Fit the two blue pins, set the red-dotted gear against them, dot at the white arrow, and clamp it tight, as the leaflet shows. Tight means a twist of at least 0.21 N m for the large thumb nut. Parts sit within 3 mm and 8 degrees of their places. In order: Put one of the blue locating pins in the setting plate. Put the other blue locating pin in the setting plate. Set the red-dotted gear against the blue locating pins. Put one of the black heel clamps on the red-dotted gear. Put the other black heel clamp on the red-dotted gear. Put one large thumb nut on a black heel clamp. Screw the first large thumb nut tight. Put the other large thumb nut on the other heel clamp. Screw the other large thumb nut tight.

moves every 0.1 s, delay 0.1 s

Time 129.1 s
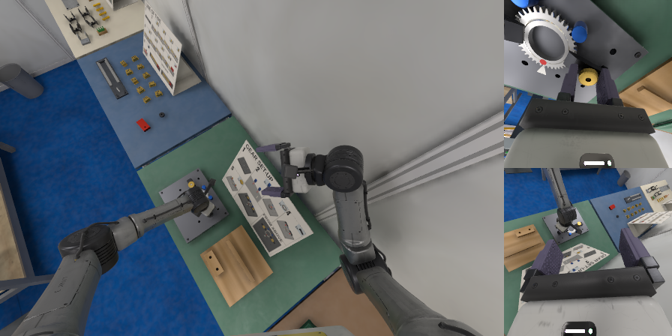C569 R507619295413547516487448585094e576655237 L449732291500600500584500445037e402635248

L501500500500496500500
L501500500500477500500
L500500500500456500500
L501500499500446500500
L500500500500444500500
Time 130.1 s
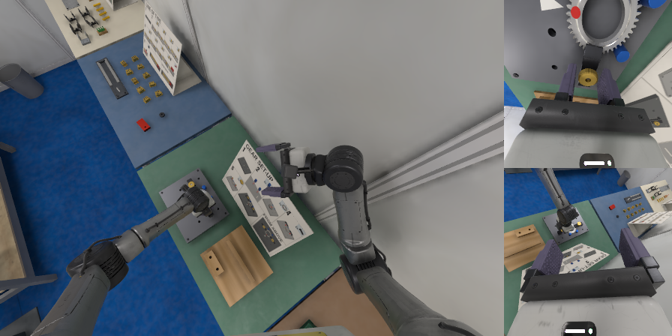C569 R507619295413547516487448585094e576655237 L450733292501600500565500576037e407644236

L500500500500444501500
L500500500500444500500
L500500500500444500500
L500500500500444501500
L501500500500444501500
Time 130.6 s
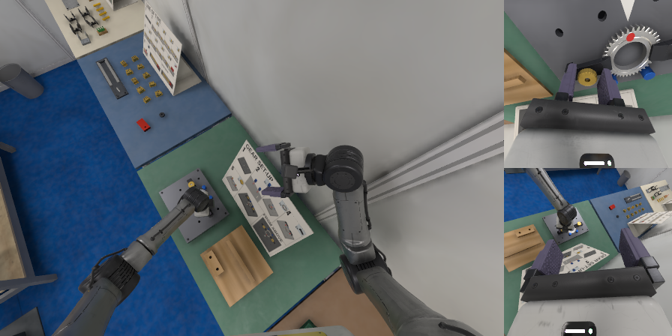C569 R507619295413547516487448585094e576655237 L449732292500600500468500595037e414650228

L501500500500444500500
L500501499500444500500
L500501500500444501500
L500500500500443501500
L500500500500444500500
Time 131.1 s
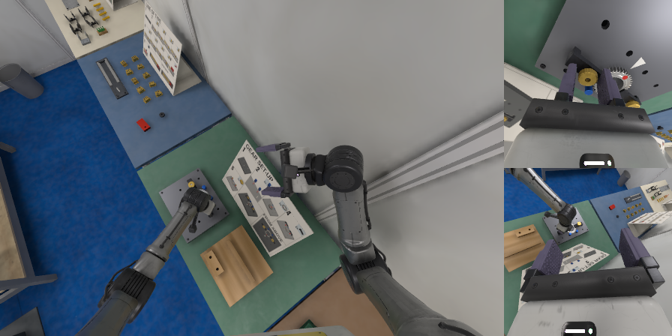C569 R507619295413547516487448585094e576655237 L450733292500600500402500522037e425655220

L500500499500444500500
L501500500500444501500
L501500501500444501500
L500500500500444500500
L500500500500443500500
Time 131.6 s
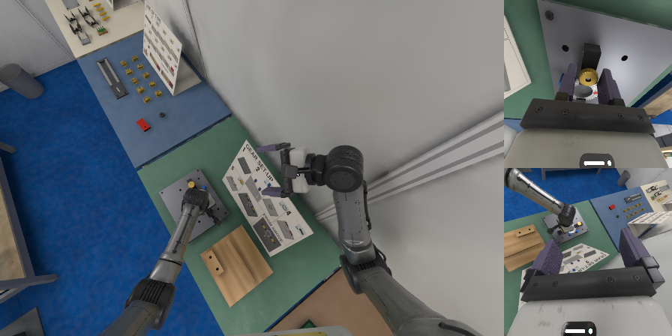C569 R507619295413547516487448585094e576655237 L449733292500600500431500428037e440658215

L501500500500444501500
L501500500500444501500
L500500500500444501500
L500500501500447501500
L501500501500467500500
